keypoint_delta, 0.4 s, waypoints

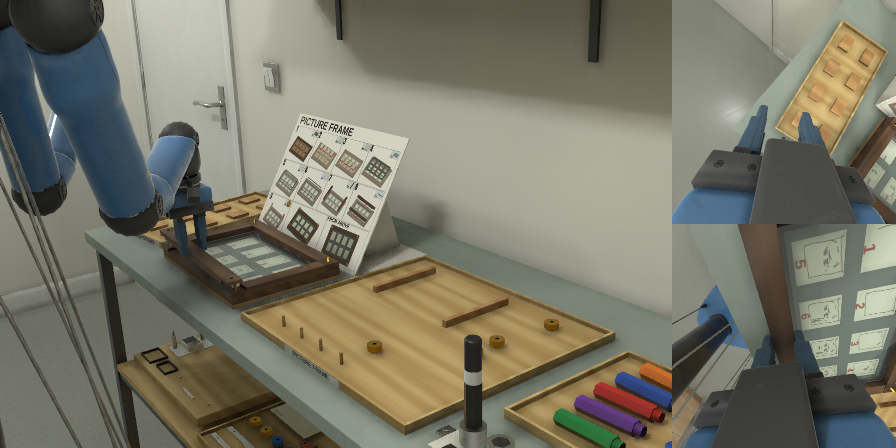R -326 549 1563, 1 100 0, 85 -1 53, 30. L -541 436 1906, 25 82 51, 90 0 -44, 46. Base. Camera 1470, -2 31 95, 100 5 0

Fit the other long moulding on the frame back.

R501503500525499516473500484 L501499499 B500500500
